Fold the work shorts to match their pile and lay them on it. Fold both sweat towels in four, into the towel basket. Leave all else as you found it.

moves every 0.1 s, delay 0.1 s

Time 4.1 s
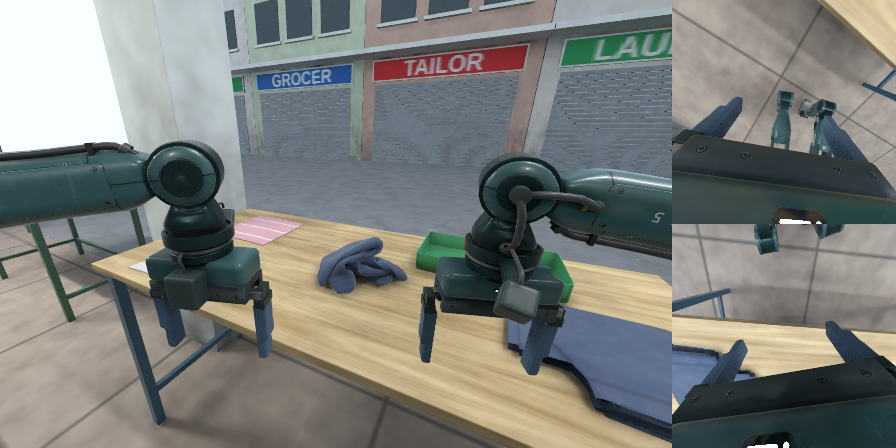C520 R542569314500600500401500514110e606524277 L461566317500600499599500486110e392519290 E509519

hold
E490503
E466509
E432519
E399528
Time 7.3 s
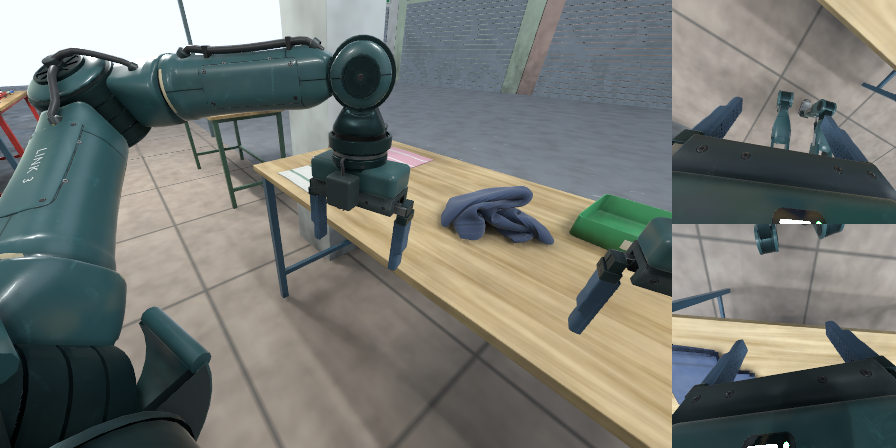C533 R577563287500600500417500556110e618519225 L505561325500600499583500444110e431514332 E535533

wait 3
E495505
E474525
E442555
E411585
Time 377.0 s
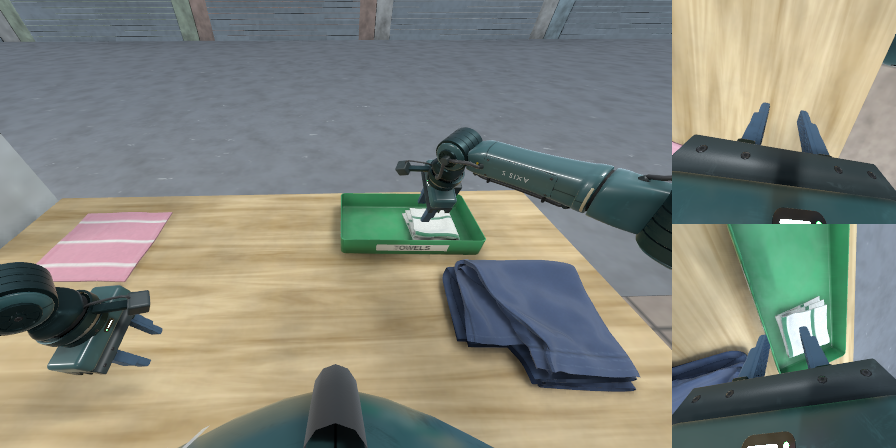C542 R555609381500594534501466594043e597548300 L417619299514598517501517401040e365542236 E500542

B499529500
B499531500
B499532501
B499534501
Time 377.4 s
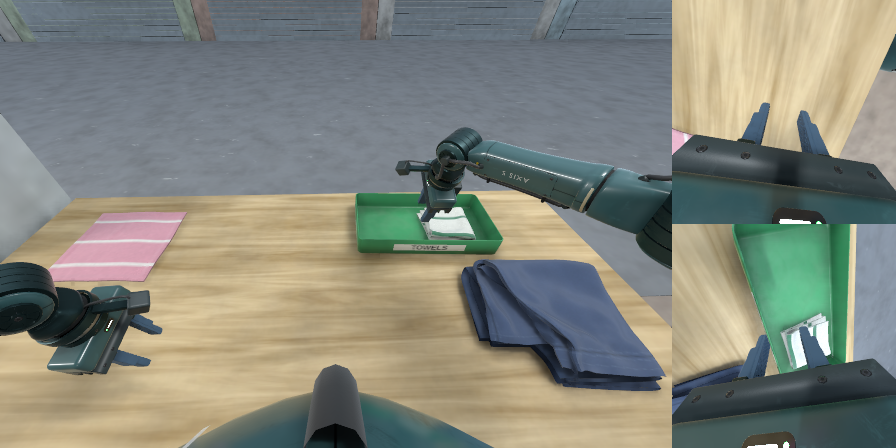C542 R555609381500594534501466594043e598548300 L417619299514598517501517401040e366542236 E500542

B499535500
B499536500
B499537500
B499538500
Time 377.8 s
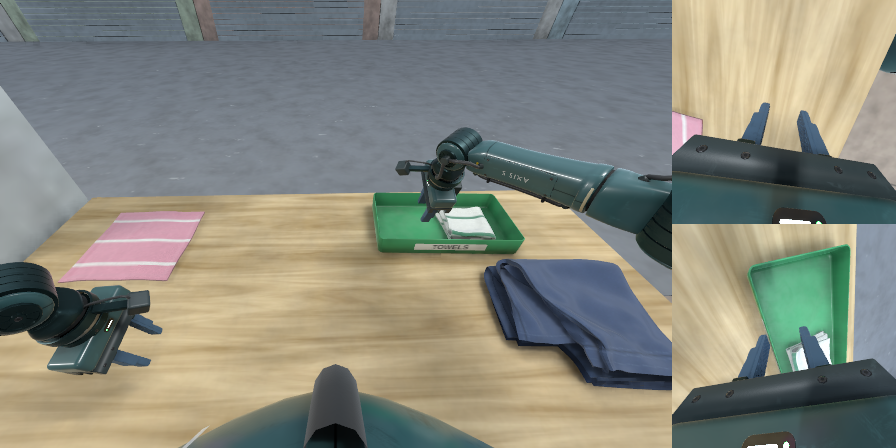C542 R555609381500594534501466594043e598548300 L417619299514598517501517401040e366542236 E500542

B499538500
B499539501
B499540501
B499540500
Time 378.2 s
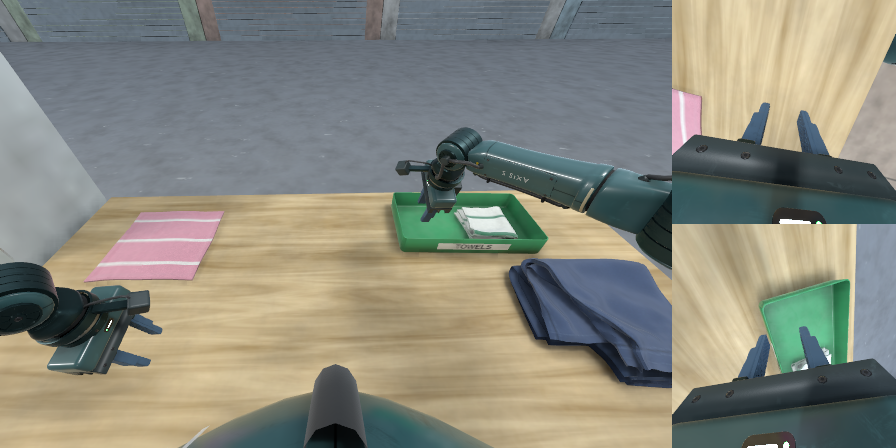C542 R555609381500594534501466594043e598548300 L417619299514598517501517401040e366542236 E500542

B499541500
B499541500
B499541501
B499542501
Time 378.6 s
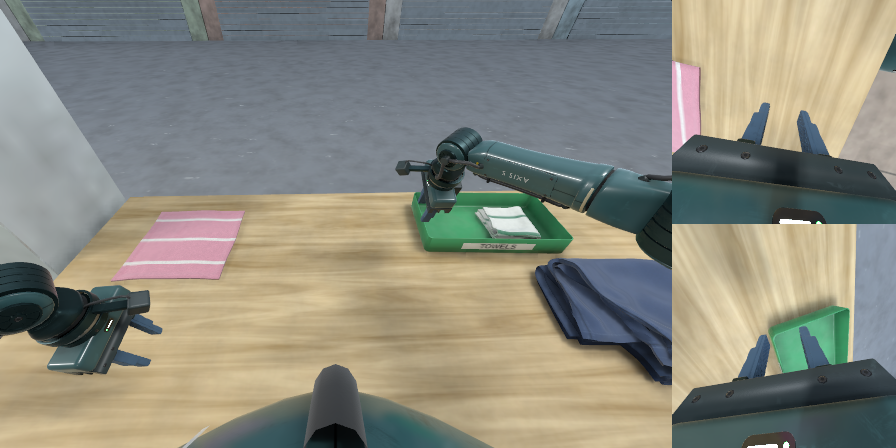C542 R555609381500594534501466594043e598548300 L417619299514598517501517401040e366542236 E500542

B499542501
B499543500
B499542500
B499541500
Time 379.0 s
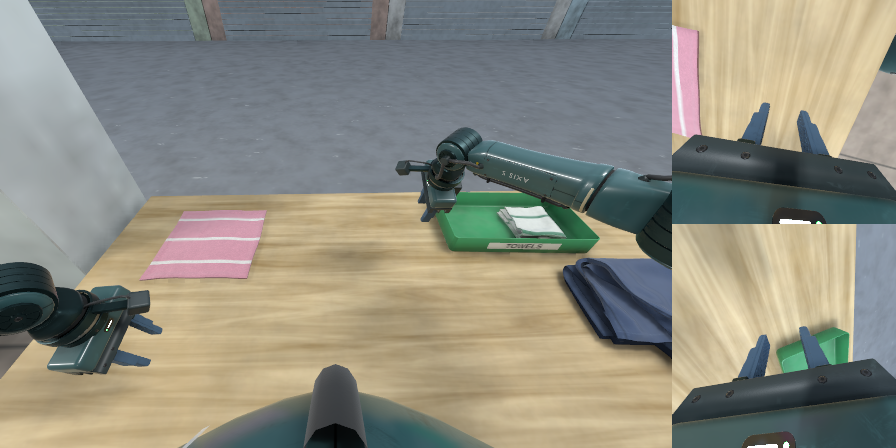C542 R555609381500594534501466594043e598548300 L418619299514598517501517401040e366542236 E500542

B499541500
B499541500
B498540501
B498540501
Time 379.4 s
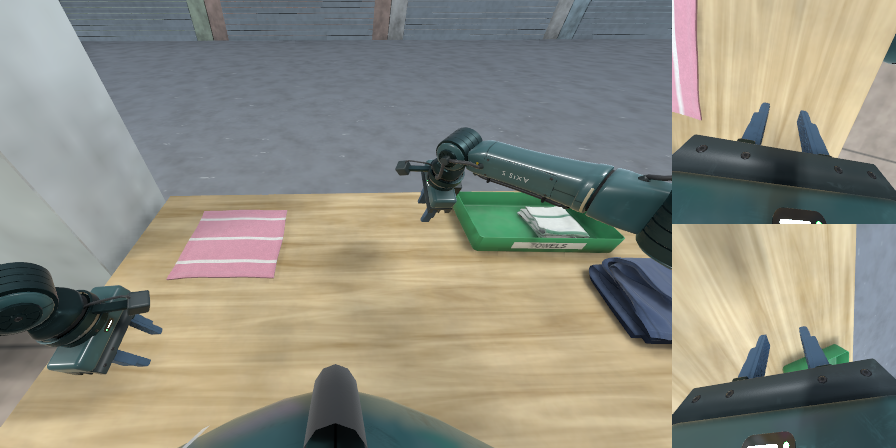C542 R555609381500594534501466594043e598548300 L418619299514598517501517401040e366542236 E500542

B499540500
B499539500
B499538500
B499536501
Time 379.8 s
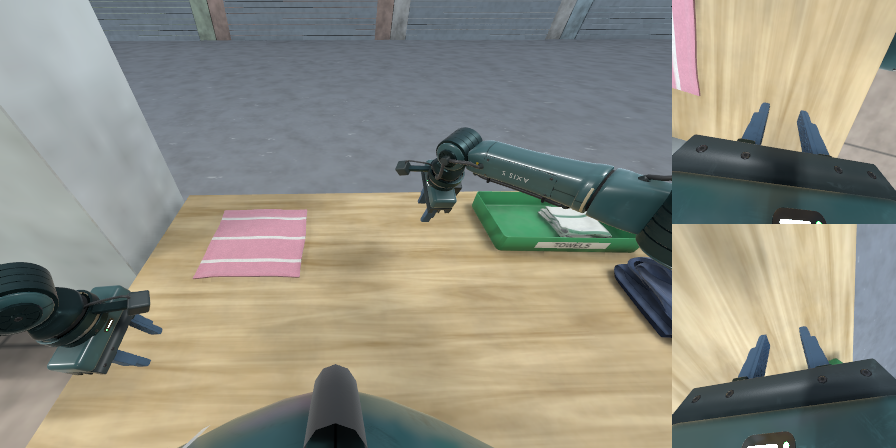C542 R556609381500594534501466594043e598548300 L418619299514598517501517401040e366542236 E500542

B499535501
B499534500
B499534500
B500532500
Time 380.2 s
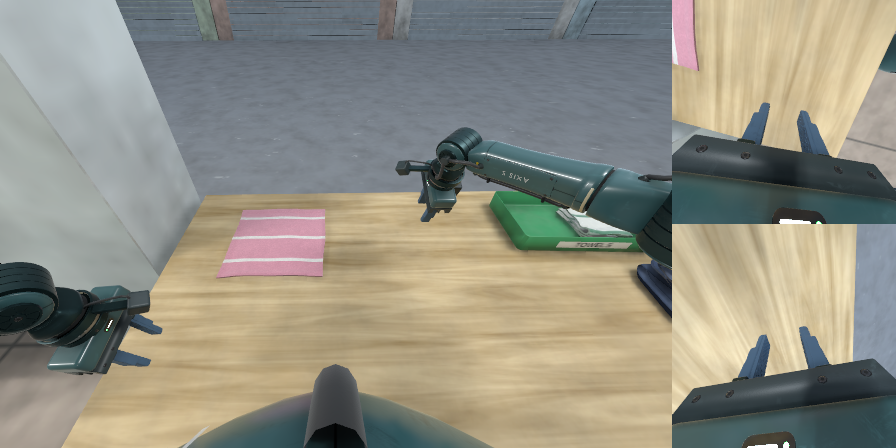C542 R555609381500594534501466594043e598548300 L417619299514598517501517401040e366542236 E500542

B500530500
B499529500
B499528501
B499526501
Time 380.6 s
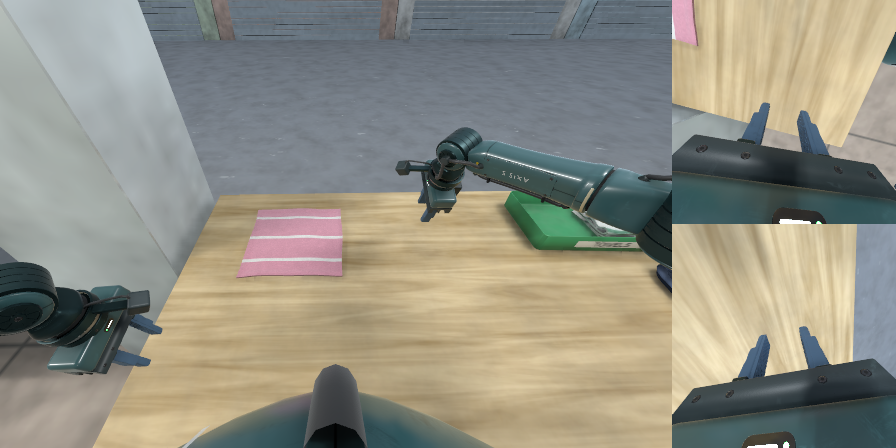C542 R555609381500594534501466594043e597548300 L417619299514598517501517401040e365542236 E500542

B499525500
B499523500
B500521500
B500519500
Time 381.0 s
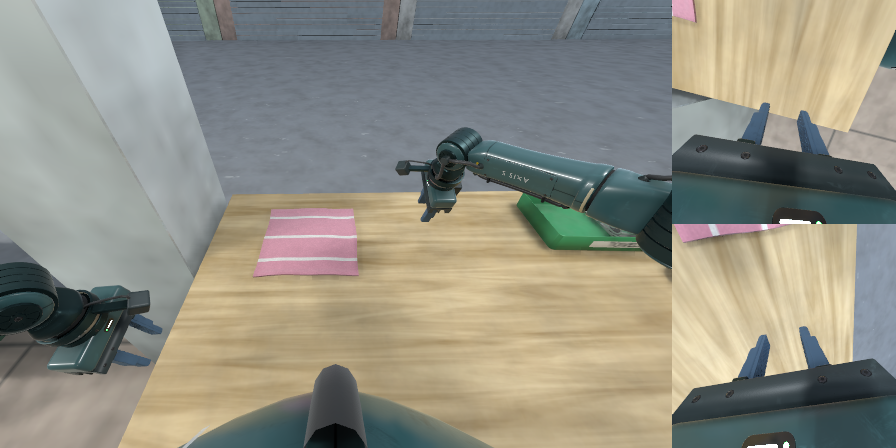C542 R555609381500594534501466594043e597548300 L418619299514598517501517401040e365542236 E500542

B500517500
B499516500
B499514500
B500512500
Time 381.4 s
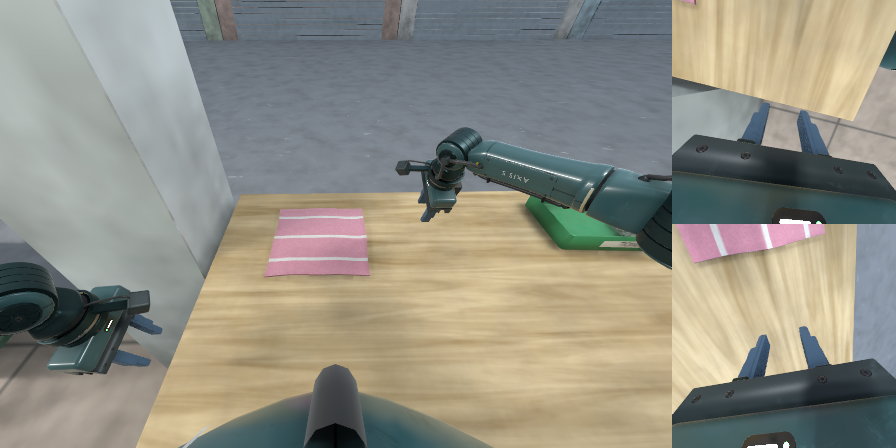C542 R555609381500594534501466594043e597548300 L417619299514598517501517401040e365542236 E500542

B500510500
B500508500
B500505500
B500503500
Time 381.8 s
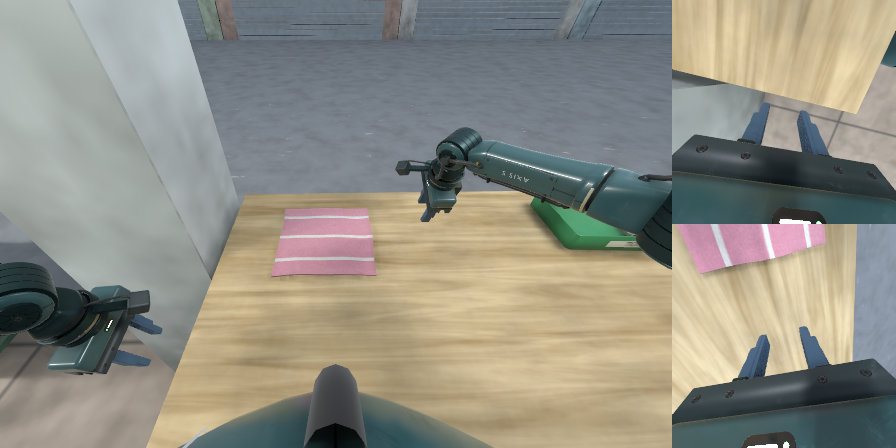C542 R555609381500594534501466594043e596548300 L418619299514598517501517401040e364542236 E500542

hold
hold
hold
R496502498499500500500 L505501506
R492505496 L511503512
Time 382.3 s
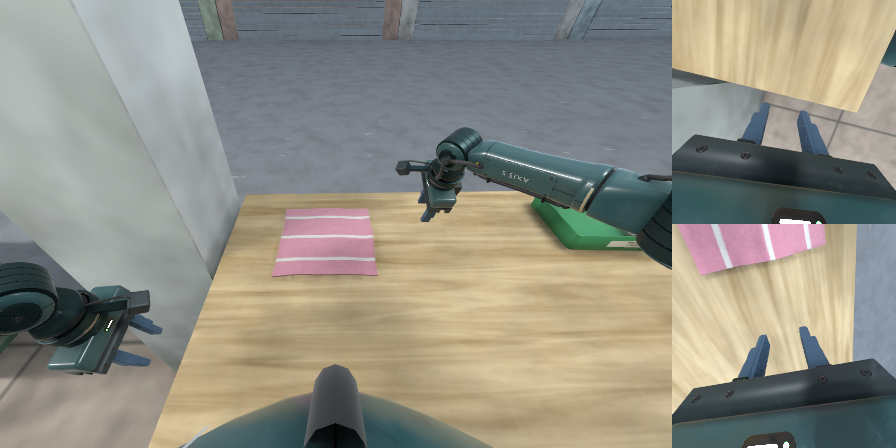C542 R555609381500594534501466594043e596548300 L417619299514598517501517401040e364542236 E500542

R487509494498500500500 L517504519499500501500
R483510493497500500500 L521505524499500502500
R482510492496500500500 L523505527
R482511492497501500500 L524506528500501502500
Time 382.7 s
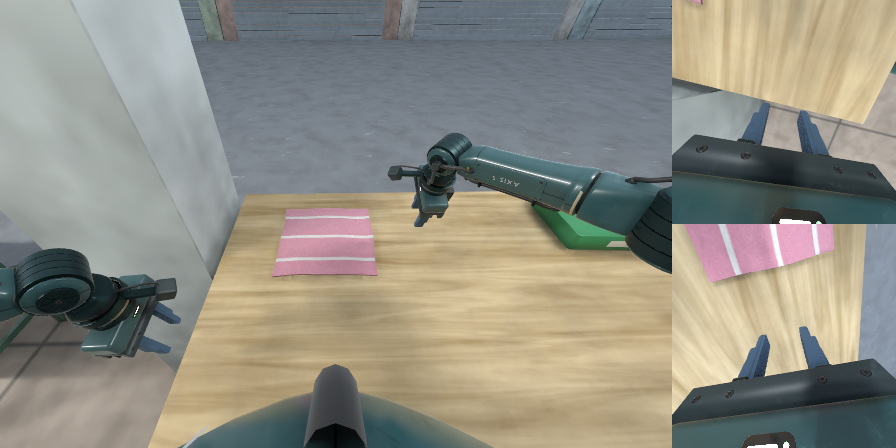C542 R550612379500595532501468595043e594550301 L424620307513598516501516401040e365545249 E500542

R481511491497500500500 L524505528499501502500
R481511491497500500500 L524505527
R482511492497500500500 L524505527500500501500
R482511492497500500500 L524506527500500501500
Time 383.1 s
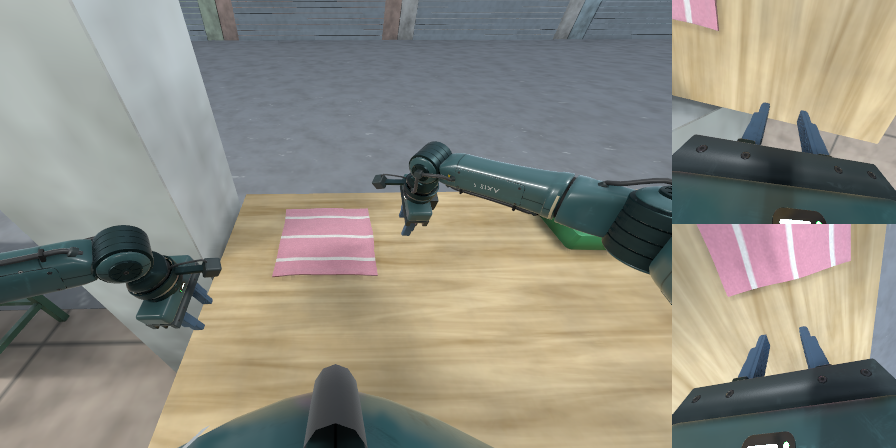C542 R542616375500596527501473596043e589552303 L434623318511598514500515401040e371549266 E500542

R482510491496500500500 L524505527499500502500e522504535
R482510491496500500500 L524505527e524504533
R482511492497501500500 L523505527500500501500e524505529
R482511492497501500500 L523506526500500501500e526505528
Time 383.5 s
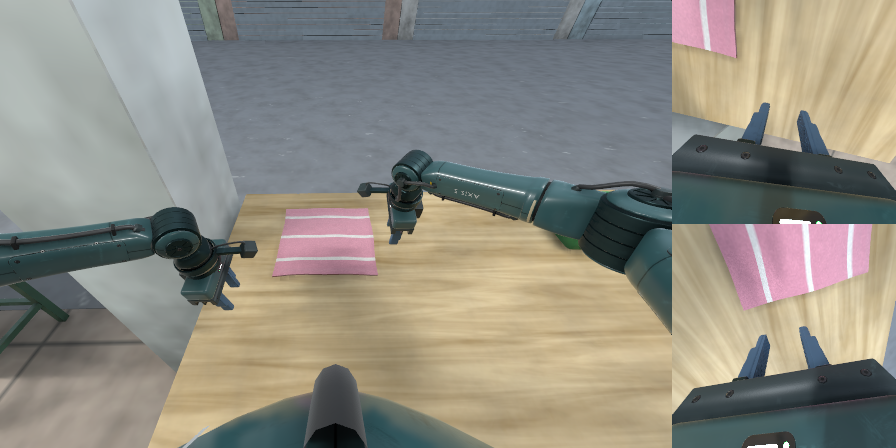C542 R535621372500598522501478598043e584554305 L444625330508599513499513401040e381551281 E500542

R482511491497500500500 L524506527500501502500
R482511492497500500500 L523506527500501502500
R483513492497500500500 L522508526499500502500
R483515492496500500500 L521511526
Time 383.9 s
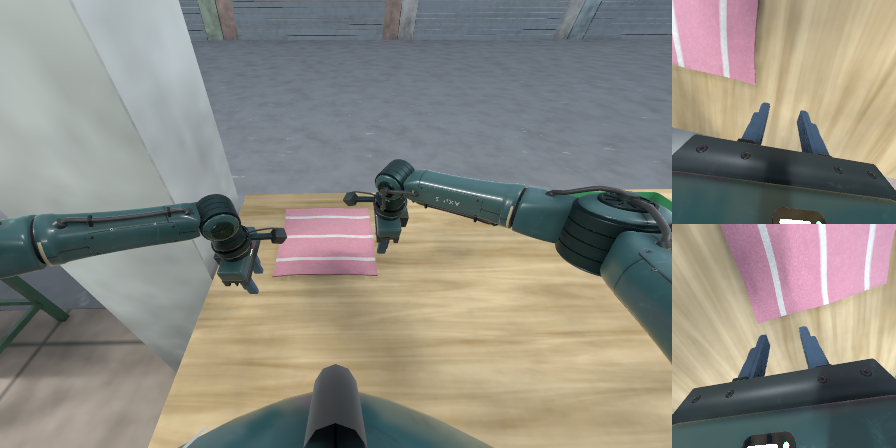C542 R527625368501598518502482598043e579556307 L454628341506599512498513401040e392553292 E500542

R484518493496500501500 L519514526499500502500
R485520494496500501500 L517517526498500502500
R486522494496500500500 L516519525498500503500
R487522494496500500500 L515520524498500503500
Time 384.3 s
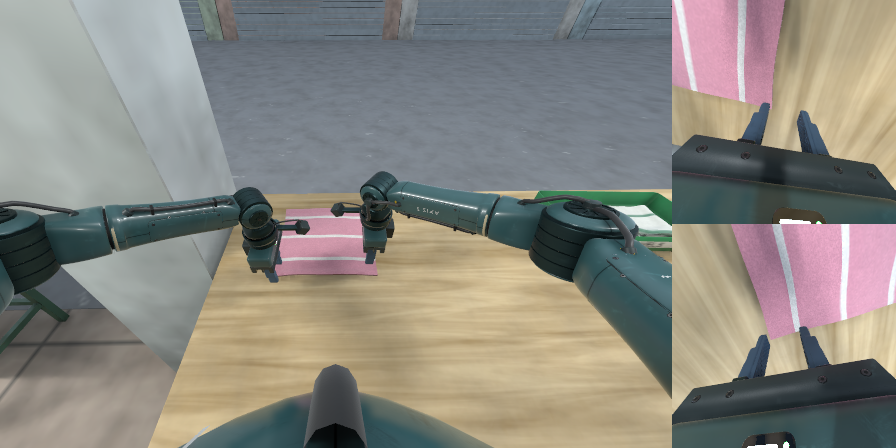C542 R521633365500599512502488599043e572560307 L462633353503599509498510400040e406557301 E500542

R489518495497500500500 L512517520
R492513497498500500500 L508511514500500501500
R496506498 L504506507500500501500
hold
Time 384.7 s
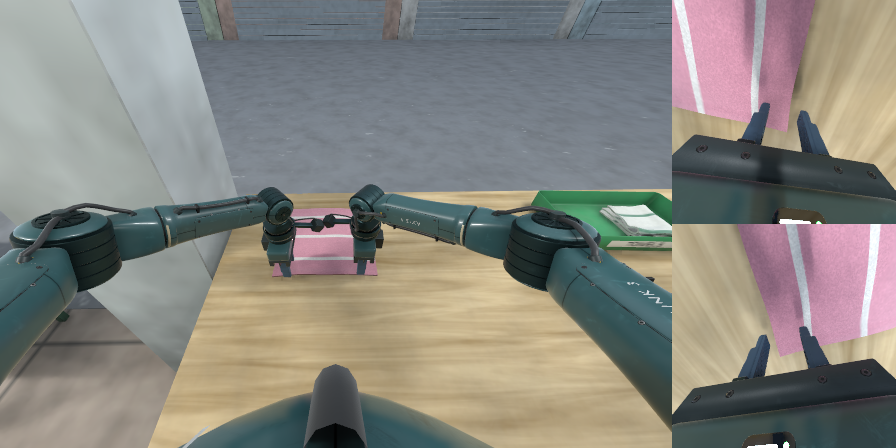C542 R516640363500600507502493600043e565564307 L467641361501600507498507400040e419562305 E500542

R500500500
hold
hold
hold
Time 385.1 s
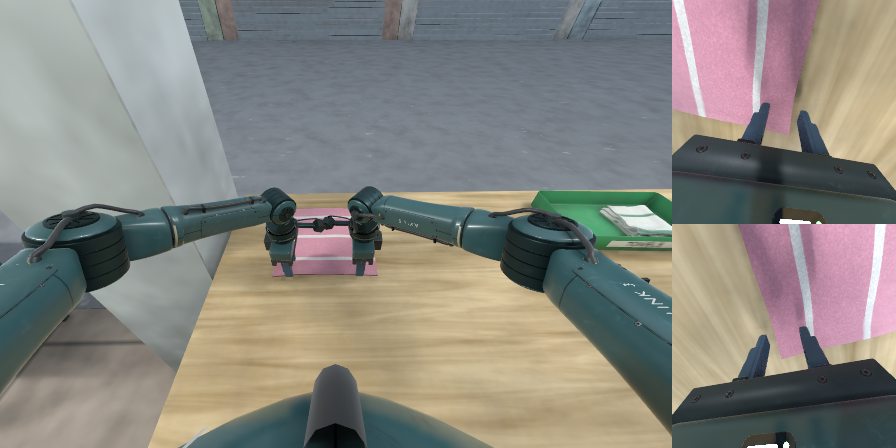C542 R515641363500600507502493600043e565565307 L467641361500600507498507400040e420562305 E500542

R500501500 L500501500
R500504500 L500503501
R500506500 L500505501
R501506500 L500506501
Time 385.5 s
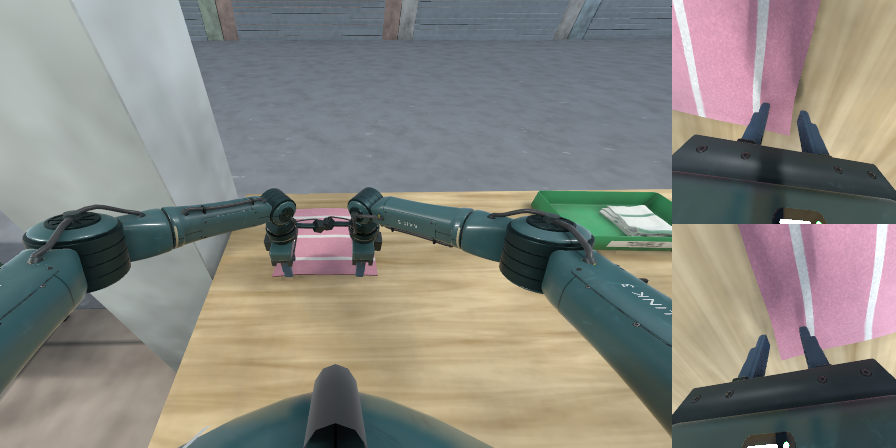C542 R515642363500600507502493600043e565565307 L467642362500600507498507400040e420562305 E500542

R501505501 L500506501
R500506501 L500506501
R500506500 L500506500
R500506500 L500506500
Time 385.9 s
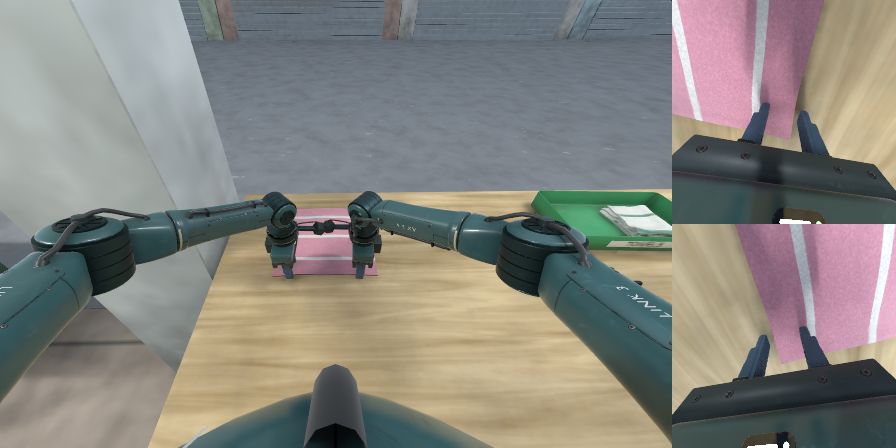C542 R516645363500600507502493600043e564566307 L467644362500600507498507400040e421564305 E500542

R500506500 L500506500
R500506500 L500506500
R500500500 L500500500
hold
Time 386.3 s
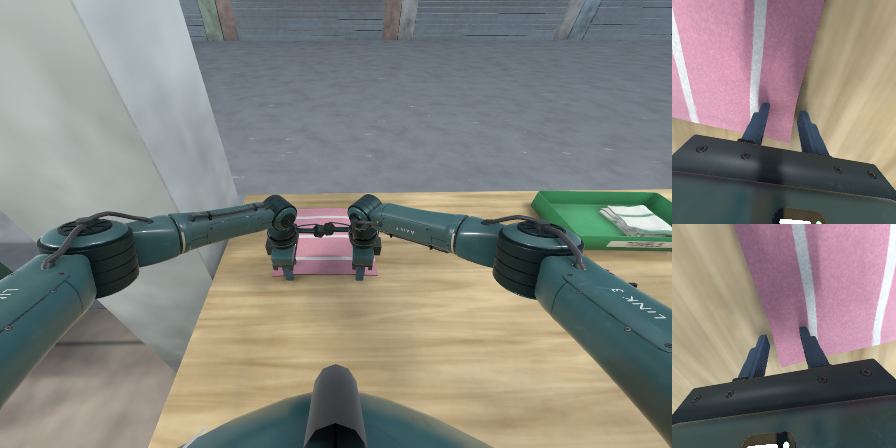C542 R516646364500600507502493600042e563567307 L467646362500600507498507400039e422565305 E500542

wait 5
R500501500 L500501500
hold
R500502500 L500502500
R500502500499500500489 L500503500500500500492
hold
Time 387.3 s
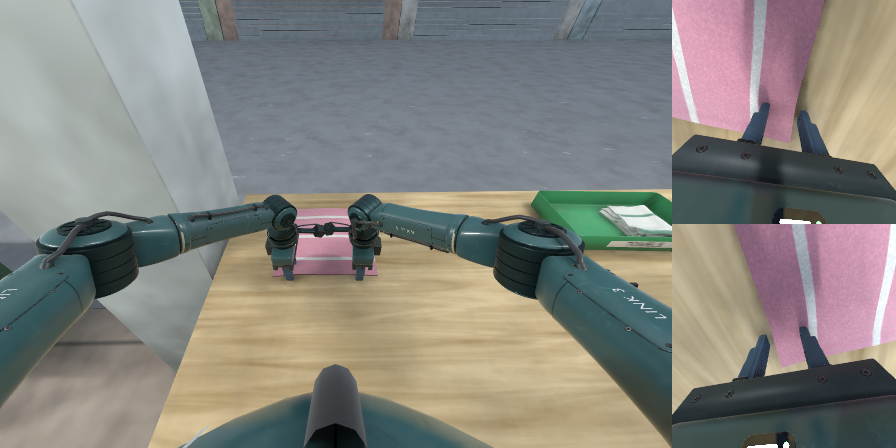C542 R516646363500600507502493600043e563567307 L467646362500600507498507400040e422565305 E500542

R500502500500500500500
L500502501
hold
hold
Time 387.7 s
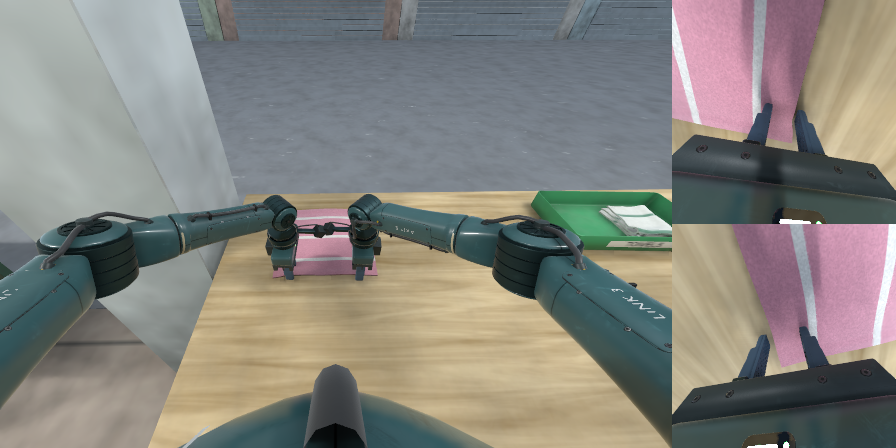C542 R516646363500600507502493600042e563567307 L467646362500600507498507400032e422565305 E500542

hold
hold
R500502500500500500490 L500502501500500500490
hold
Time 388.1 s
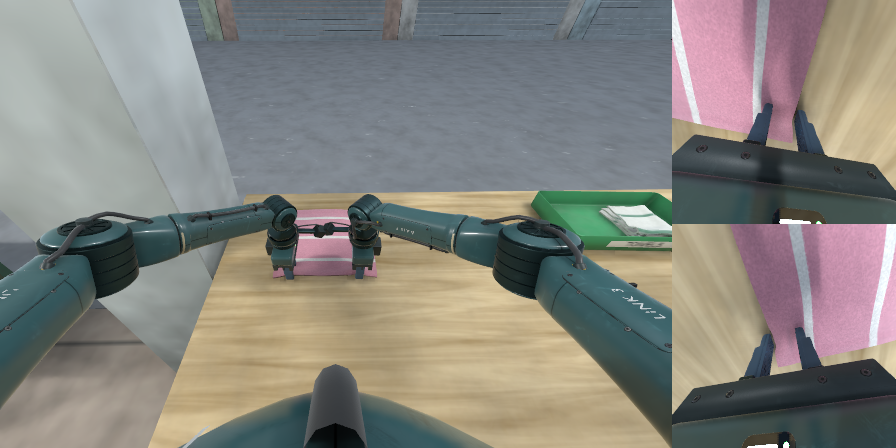C542 R516646363500600507502493600028e563567307 L467646362500600507498507400032e422565305 E500542

R500503500
hold
hold
R500502500 L500503500
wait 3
L500503499
hold
R500503500
hold
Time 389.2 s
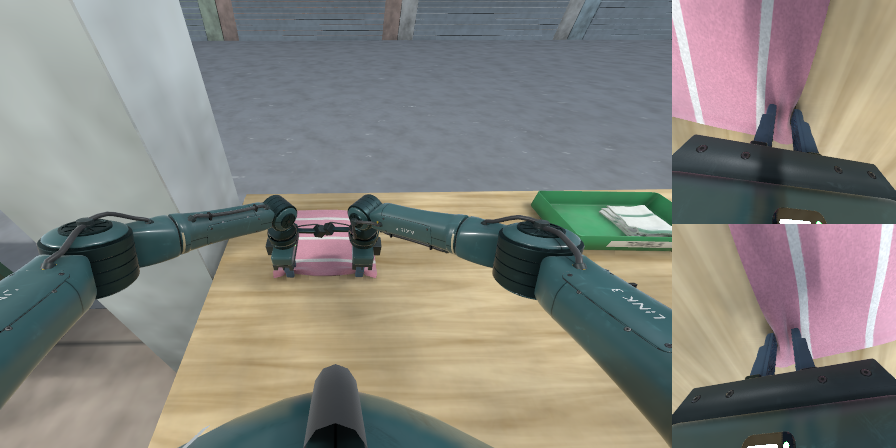C542 R516646364500600507502493600022e563567307 L467646363500600508498508400022e422565305 E500542

hold
R500502500499500500490 L500503499500500500490
hold
L500503499499500500500
L499503499499500500497
hold
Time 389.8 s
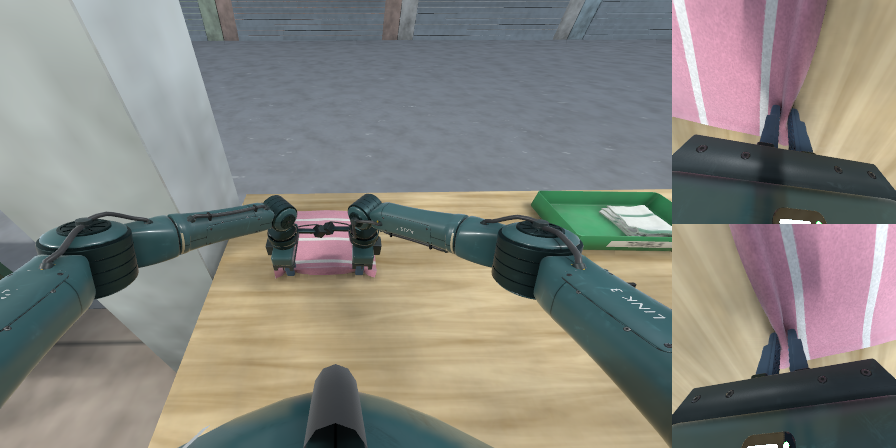C542 R516646364500600507502493600012e563567307 L467646362500600508498508400012e422565305 E500542

hold
R500503499500500500494 L500503499499500500490
R500503499500500500494
hold
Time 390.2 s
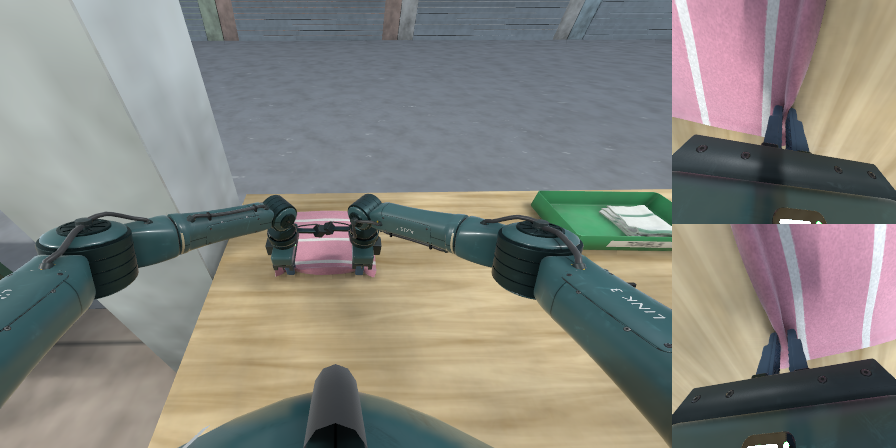C542 R516646364500600508502492600009e563567307 L467646363500600508498508400005e422565305 E500542

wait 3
R500502499
hold
R500503499499500500490 L500502499
hold
L499503499
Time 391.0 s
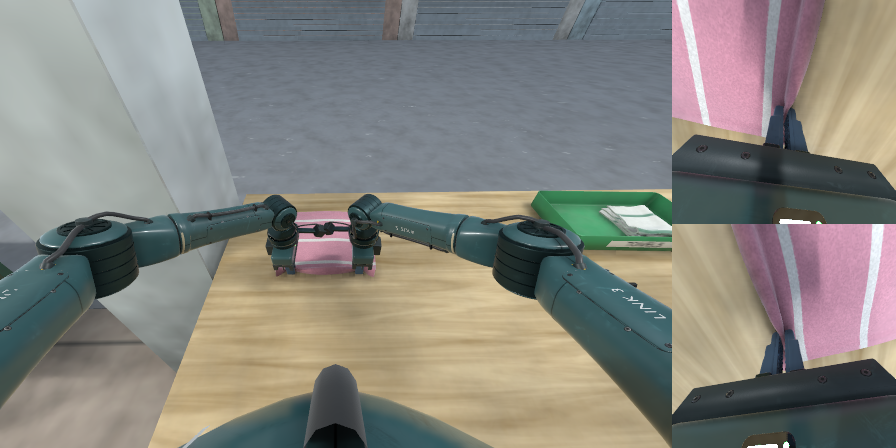C542 R516646364500600507502493600005e563567307 L467646362500600508498508400004e422565305 E500542

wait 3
R500502499
hold
hold
R500498495 L499498495
R500493489500499500500 L499494490500500500500
R500490482501499500500 L499491483
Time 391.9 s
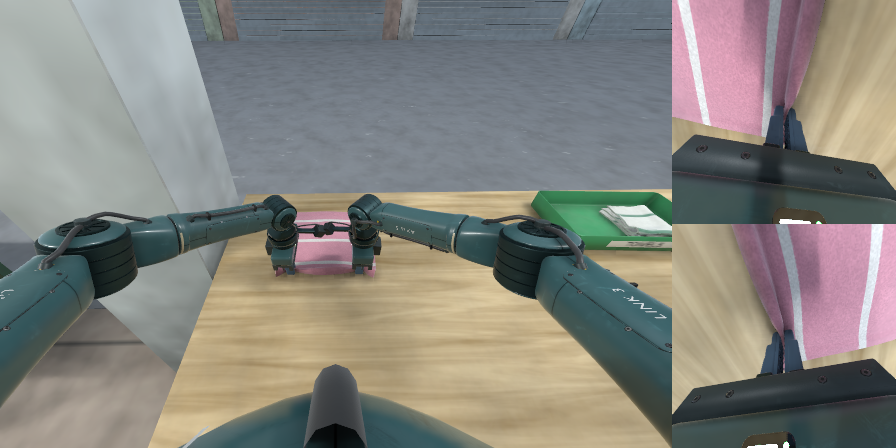C542 R516646363500600507502493600004e564567307 L467646361500600507498507400004e421565305 E500542

R500489476 L499489476501500500500
R500491471501500500500 L499491471
R500494470 L499494470
R500496469 L499496470
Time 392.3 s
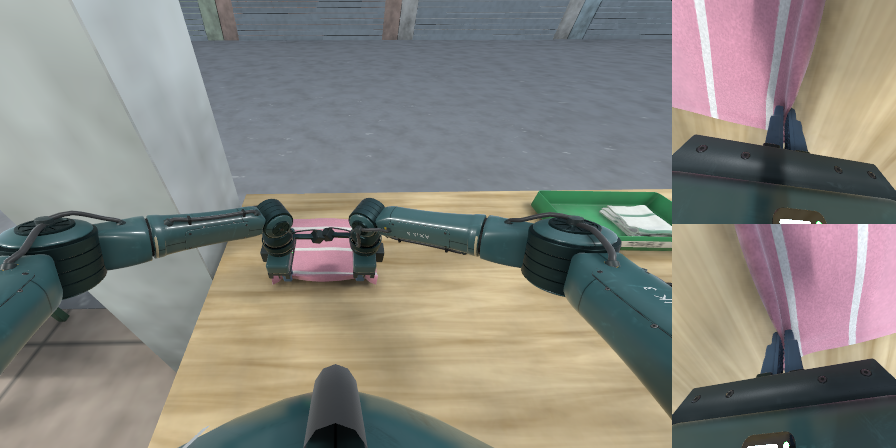C542 R515641353500600509501491600004e573565306 L467641352500600509498509400004e413562302 E500542

R500496469 L499497469500500500500
R500496469 L499497468e484495493
R500496468 L499497468
R500497468 L499496469500500500500
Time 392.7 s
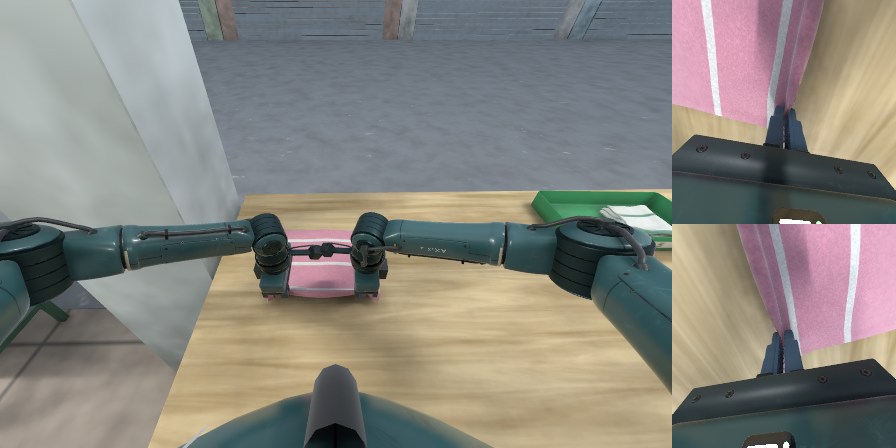C542 R515639341500600510501490600004e580564304 L467640339500600509498509400004e405561299 E500542

R500497469 L499496469
R500497469 L499496469
R500497469 L499497469
R500497468 L499497469
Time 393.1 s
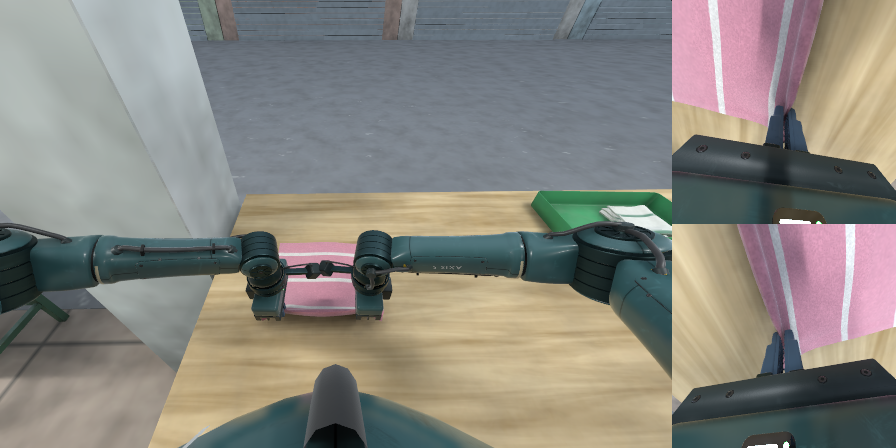C542 R515638327500600510501490600004e585564302 L467638326500600510498510400004e400561296 E500542

R500497469 L499497469
R500497469499500499500 L499497469499500500500
R500497468 L499497469e494499496
R501497468499500500500 L499497469499500500500
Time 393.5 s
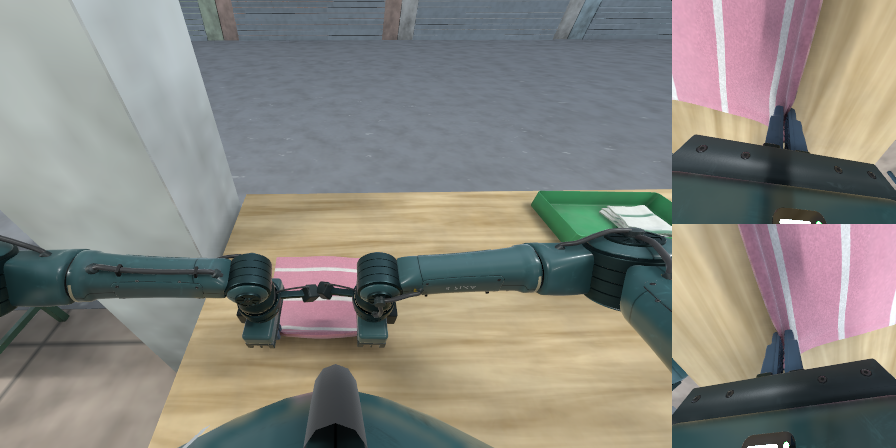C542 R515637314500600509501491600004e587565301 L466636313501600509498509400004e396562293 E500542

R501496469499500500500 L499497468
R500496469 L499497468498500501500
R500497468499500499500 L498497469
R500497468 L498497469
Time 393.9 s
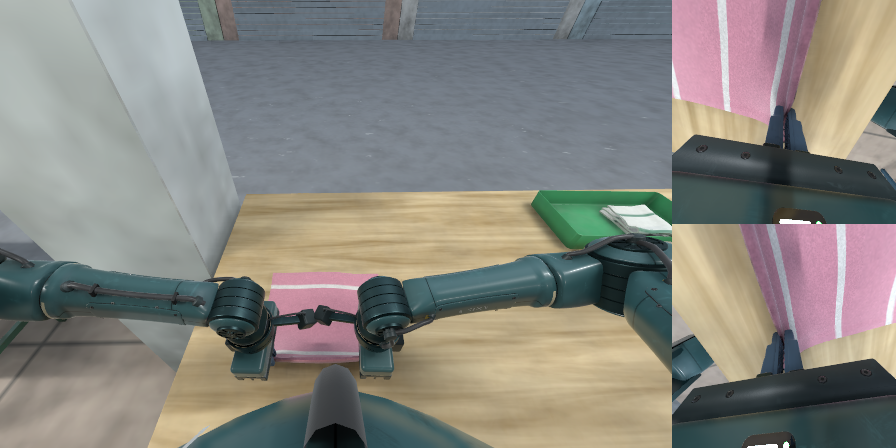C542 R514634301500600508501492600004e588567300 L466635300500600508498508400004e394562291 E500542

R500497469499500500500 L499497469499500500500
R501498475499500500500 L499498475
R501499483 L499498482
R501499491 L499499490
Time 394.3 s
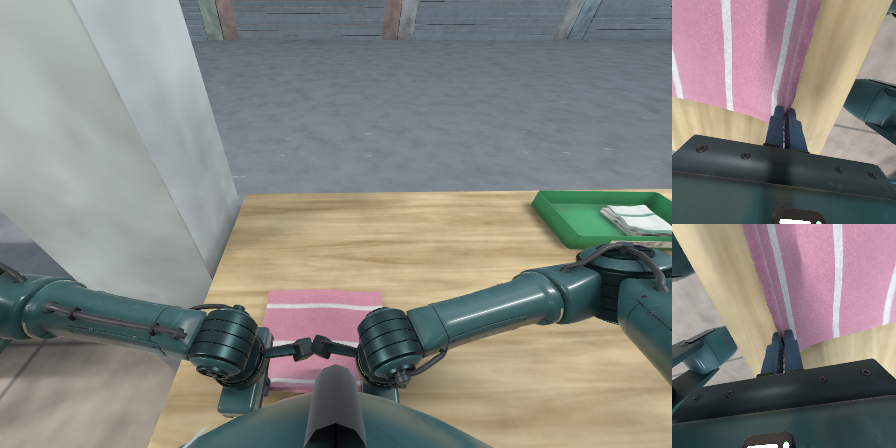C542 R514633288500600507502493600004e587570299 L466633287500600507498507400004e393564289 E500542

hold
hold
hold
R500498503498500499500 L499498504498500501500
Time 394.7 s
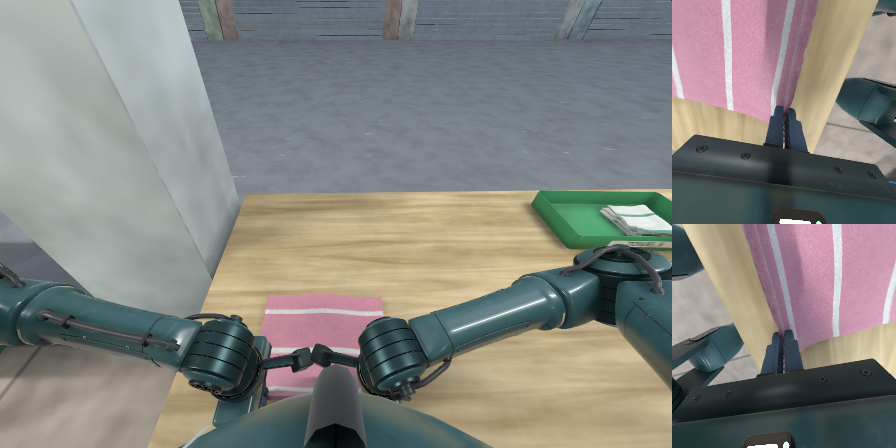C542 R514633286500600507502493600004e587570299 L466633285501600507498507400004e393565289 E500542

R500495507496500499500e501492503 L499496508497500501500
R501492511495500500500e503488503 L500493512495500501500
R501490514494500500500 L501490514494500501500
R501489515493500500500 L501488515493500501500
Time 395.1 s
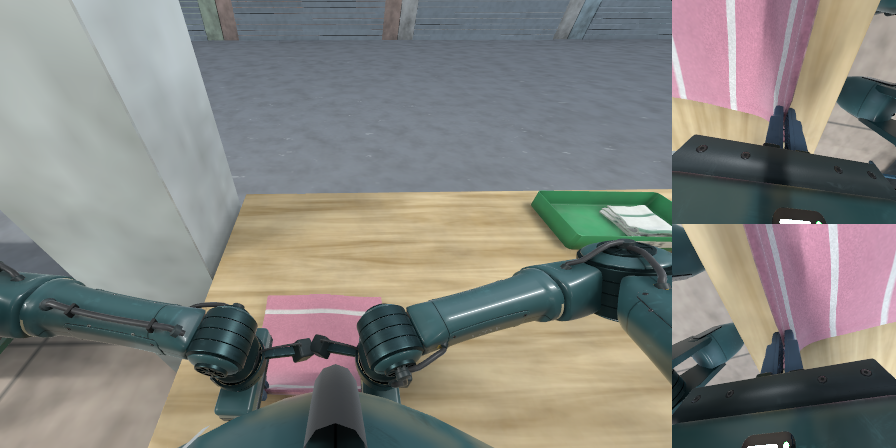C542 R514631288500600503502497600004e587568300 L466631287500600502498502400004e393563290 E500542

R501488515493500500500 L501488516493500500500
R501488516493500499500 L501489517493500500500
R500489517494500499500 L501489517494500500500
R500490516494500500500 L500490517495500500500
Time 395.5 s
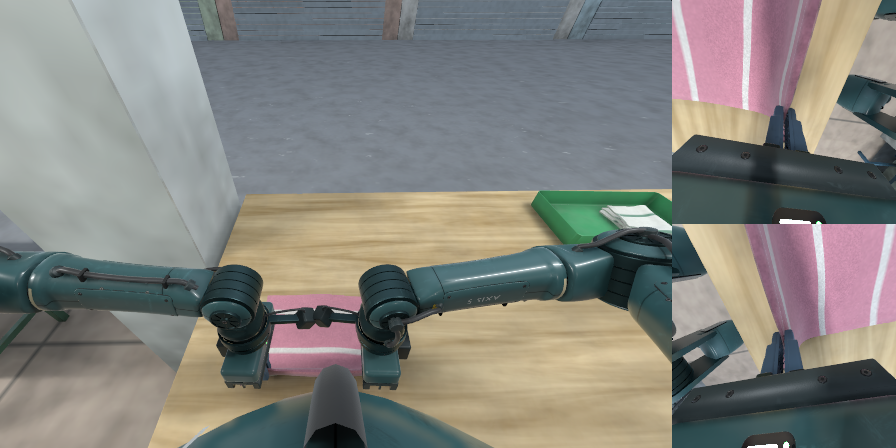C542 R515626294500600493502507600004e589564301 L466627293500600493498493400004e393559292 E500542

R500490516495500500500 L500490517495500500500
R500491516495500500500 L501490517495500501500e506491507
R500491516495500500500 L501491517495500501500e506492507
R501491517495500500500 L500491517495500500500e506493506
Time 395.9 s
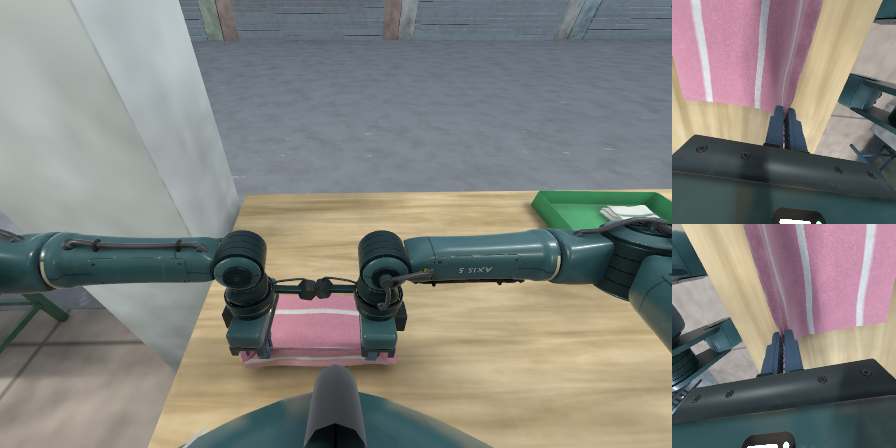C542 R514622301500599485502515599004e588561302 L467622300499599485498485401004e395556294 E500542

R500491516495500500500 L500491517494500500500
R500494515495500500500 L500493516495500500500
R501497516495500500500 L500497516495500500500
R501502516495500500500 L500503515495500500500
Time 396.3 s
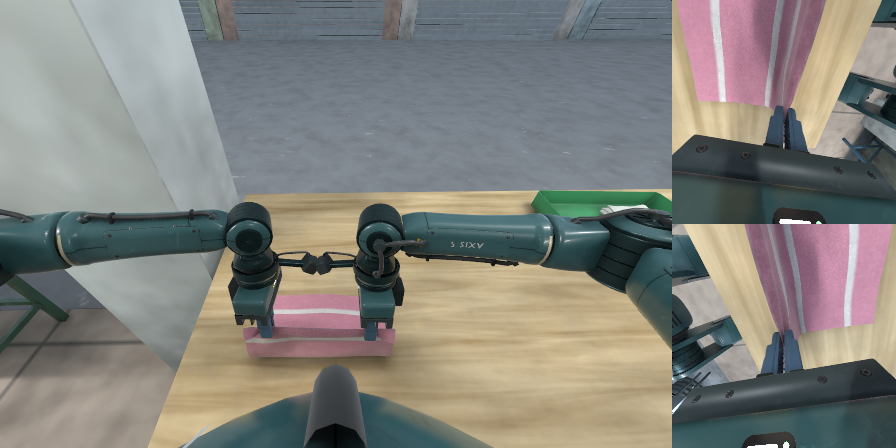C542 R515619307500597477502523597004e587559303 L467619307499597477498477403004e397554296 E500542

R500507515495500500500 L501507515494500500500
R500510514494500500500 L500510515495500501500
R501511514494500500500 L500511515495500501500
R500512515495500500500 L500512514495500500500
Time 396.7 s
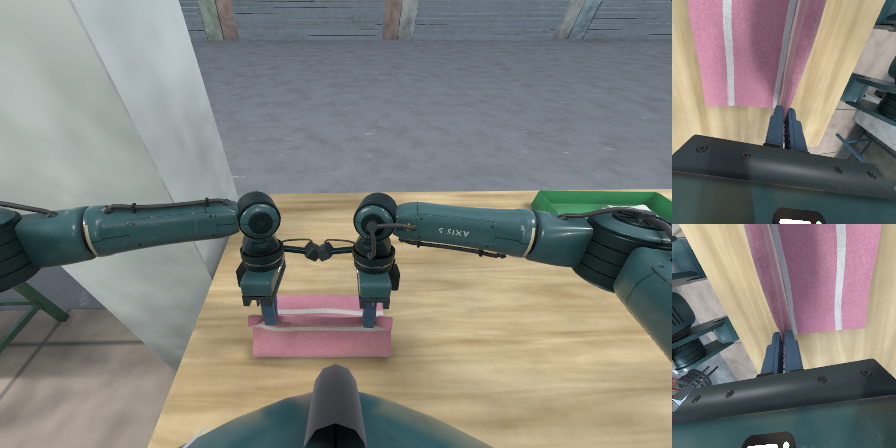C542 R515621314500595469502531595004e584561304 L467621314499595470498470405004e401555299 E500542

R500512515495500500500 L500512514495500500500
R500512515495500500500 L500512515495500500500
R501512514495500500500 L500512515495500500500
R501512514496500499500 L501512514496500500500
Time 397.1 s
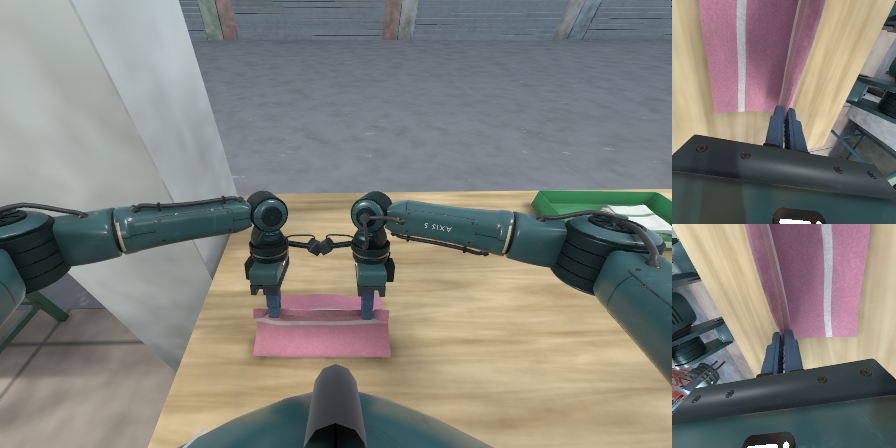C542 R515626320499592462502538592004e579563305 L467626320499593462499462407004e407558301 E500542

R500513514497500499500 L500512514497500501500
R500514514498500500500 L500513513497500501500
R500514514498500500500 L500514513
R500514514498500500500 L500515513498500500500
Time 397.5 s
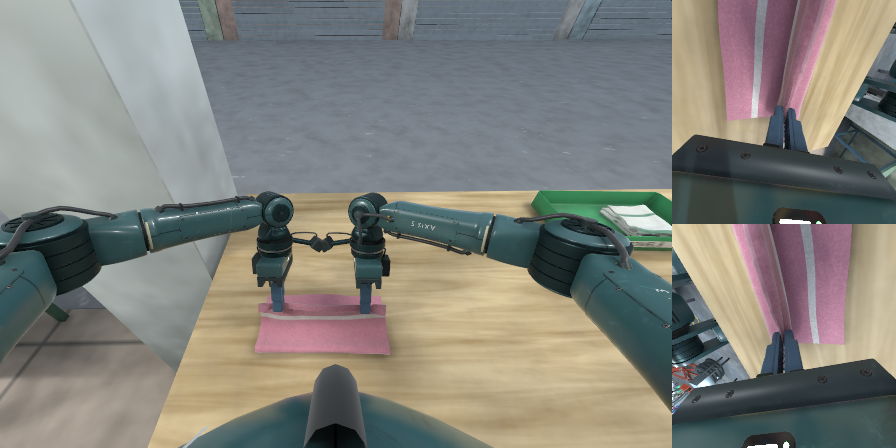C542 R515631326500590457502543590004e574565306 L467631326499590457499457410004e413561303 E500542

R500514513498500500500 L500514514498500500500
R501514514 L500514513498500500500
R501513513499500500500 L501513513498500500500
R500511511498500500500 L500511511
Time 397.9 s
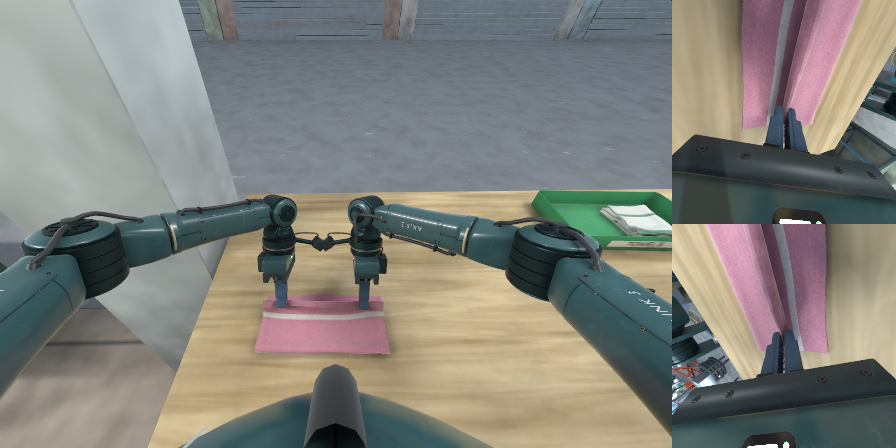C542 R515637331500589454502546589004e567568306 L467637331499589454499454411004e420565304 E500542

R500508508 L500508508
R500504504 L500505504
hold
hold
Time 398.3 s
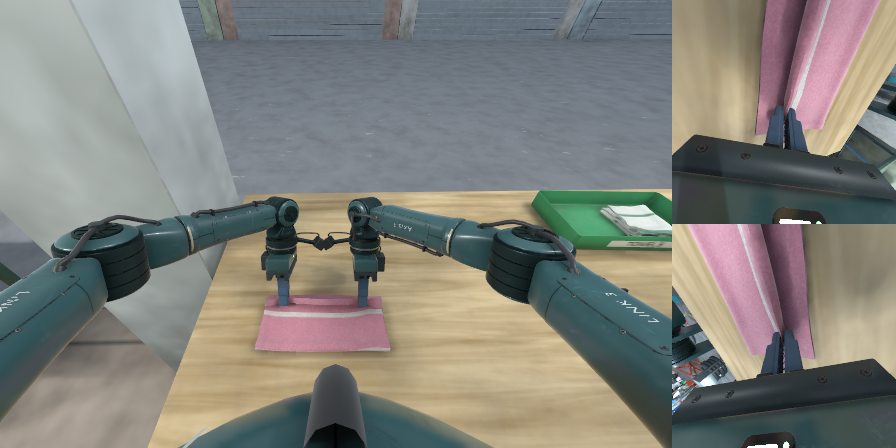C542 R515641335500588453502547588004e561569306 L467641335499588453499453412004e425567305 E500542

L499499500499500500500
R500500500
L500500500
hold
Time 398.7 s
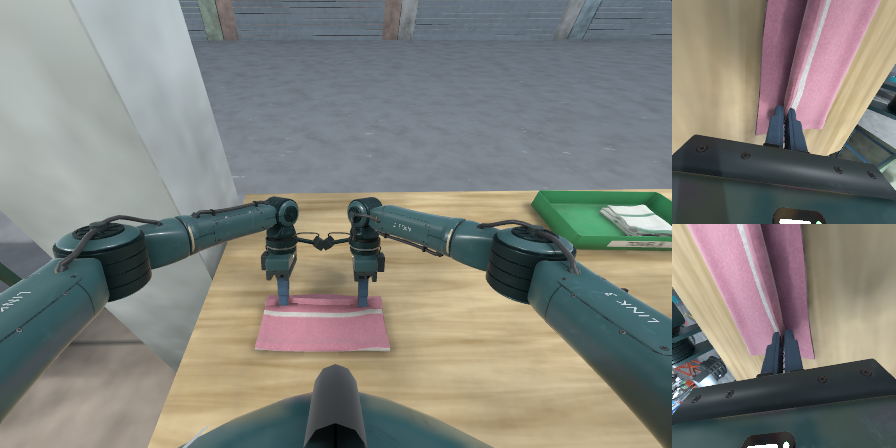C542 R515641335500588453502547588004e561569306 L467641335499588453499453412004e425567305 E500542

R500501500500500500508 L501501500500501500508
R500502501 L501501501
R500502502500500500510 L501502501500500500510
R500501502500500500503 L501501501500500500503
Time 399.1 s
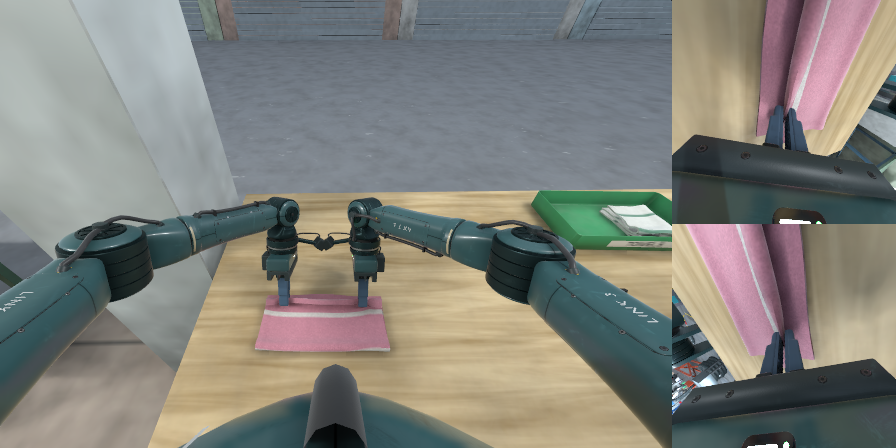C542 R515641335500588453502547588005e561569306 L467641335499588453498453412005e426567305 E500542

R499500501500500500495 L501500501500500500496
hold
R500500501 L500500500500500500495
L500500500501500500504
